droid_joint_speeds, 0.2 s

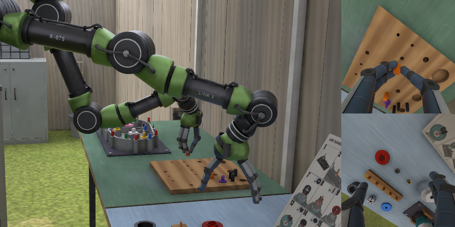R joints 3 73 3 11 -114 18, 707 -237 133, 0 -1 -100, 94 -34 0, 126, tips 0 -75 146, 12 74 147, -12 74 147. L joints 5 14 101 -25 -89 -140, 568 301 86, -6 -6 -100, 63 77 -8, 6, tips 0 12 146, 12 -9 147, -12 -12 147. Torso joints 655. Base. Camera 668 -1392 567, -10 97 -20, 99 11 3

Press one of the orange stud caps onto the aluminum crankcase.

[0.00, 0.01, -0.02, 0.00, 0.01, 0.00, 0.00, 0.000, 0.000, 0.000, 0.000, 0.000, 0.000, 0.000, 0.000, 0.000, 0.24, -0.01, 0.29, 0.01, -0.24, -0.14, 1.00, 0.000, 0.000, 0.000, 0.000, 0.000, 0.000, 0.000, 0.000, 0.000, 0.000, 0.000, 0.000, 0.00]
